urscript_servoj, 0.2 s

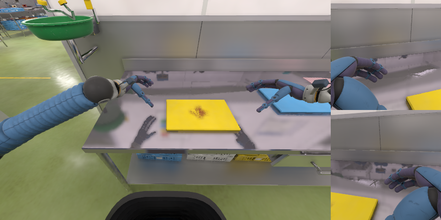R joints -15 73 33 131 86 -44 52, 563 -391 124, 19 72 -67, 98 -12 15, 116, tips 15 -27 139, 23 111 142, 6 111 142, -11 112 137. L joints 62 53 -51 139 37 -64 97, 603 73 117, 23 -68 -70, -97 -11 -21, 116, tips 15 27 139, 23 -111 142, 6 -111 142, -11 -112 137. Torso joints 257. Camera 134 -1 453, 73 1 -69, 1 -100 0
servoj([-0.2668, 1.2717, 0.5726, 2.2830, 1.5051, -0.7656, 0.9019]) # right
rq_move(0) # right
set_thumb([0.015, -0.027, 0.139]) # right
set_index([0.023, 0.111, 0.142]) # right
set_middle([0.006, 0.111, 0.142]) # right
set_ring([-0.011, 0.112, 0.137]) # right
servoj([1.0752, 0.9268, -0.8839, 2.4237, 0.6527, -1.1225, 1.6884]) # left
rq_move(0) # left
set_thumb([0.015, 0.027, 0.139]) # left
set_index([0.023, -0.111, 0.142]) # left
set_middle([0.006, -0.111, 0.142]) # left
set_ring([-0.011, -0.112, 0.137]) # left
set_torso([0.257])

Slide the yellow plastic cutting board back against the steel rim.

servoj([-0.2554, 1.3781, 0.4984, 2.2582, 1.5475, -0.7560, 0.8112]) # right
servoj([1.1287, 0.8856, -0.9357, 2.4129, 0.7579, -1.1953, 1.6141]) # left
set_ring([-0.011, -0.111, 0.137]) # left
